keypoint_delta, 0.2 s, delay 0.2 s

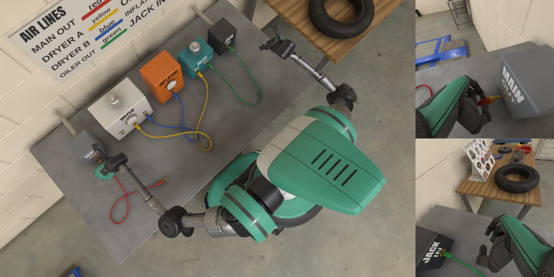R 275 1184 752, -58 78 26, 69 29 66, 13, tips 17 27 106, 17 67 108, 6 43 74, -10 40 66, -21 39 59. L -472 1315 205, -19 89 42, 68 -19 71, 1, tips 17 -34 106, 19 -57 108, 7 -44 63, -10 -42 56, -22 -42 51. Base. Camera 1347, 1 97 24, 100 -1 0

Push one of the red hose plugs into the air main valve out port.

R500500500503501503497499497t500500500i500500500m500500500r500500500l500500500 L488497516497504492504502498t504478486i505521484m500500500r500500500l500500500 B500500500
